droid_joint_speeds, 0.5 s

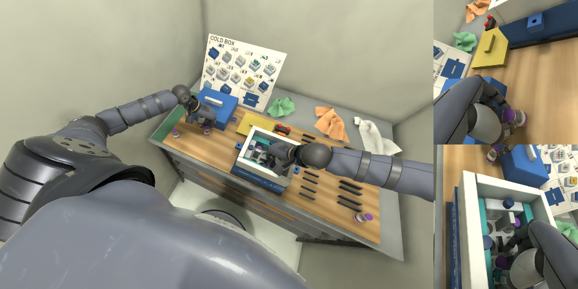R joints 82 36 -116 114 47 -44 46, 429 -59 100, -8 -12 -99, 61 78 -14, 16, tips 15 25 125, 15 69 125, 6 43 71, -10 41 65, -21 39 58. L joints 24 54 -38 98 70 -58 -28, 487 276 74, -6 8 -99, -61 78 10, 7, tips 15 -30 124, 15 -62 125, 7 -43 72, -10 -40 63, -21 -39 57. Torso joints 809. Base. Camera 110 31 683, 44 23 -87, 45 -89 0

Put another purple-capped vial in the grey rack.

[0.36, 0.17, 0.07, 0.31, 0.26, -0.20, -0.01, 0.84, 0.000, 0.000, 0.000, 0.000, 0.000, 0.000, 0.000, 0.002, 0.005, 0.000, 0.000, 0.000, 0.000, 0.000, 0.000, 0.27, 0.02, 0.02, 0.37, -0.05, -0.41, 0.45, 1.00, 0.000, 0.000, 0.000, 0.000, 0.000, 0.000, 0.000, -0.001, -0.010, 0.000, -0.002, -0.010, -0.001, -0.002, -0.007, 0.002, 0.000, 0.000, 0.000]
